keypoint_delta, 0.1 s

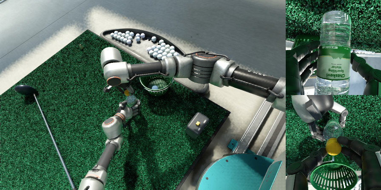R -180 586 350, 0 100 0, -73 0 69, 25, tips 0 -21 145, 23 16 145, 0 21 146, -23 78 145. L -185 724 341, 28 57 78, -94 0 34, 53, tips 0 38 144, 23 -32 146, 0 -33 146, -23 -30 146. Base. Camera 873, -15 87 47, 99 17 0

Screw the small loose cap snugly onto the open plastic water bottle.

R501501498479500504523500497t500506498i500499500m500490497r500500500 L500501499514500496486500506t500466489i500521495m500520495r500520495 B500500500
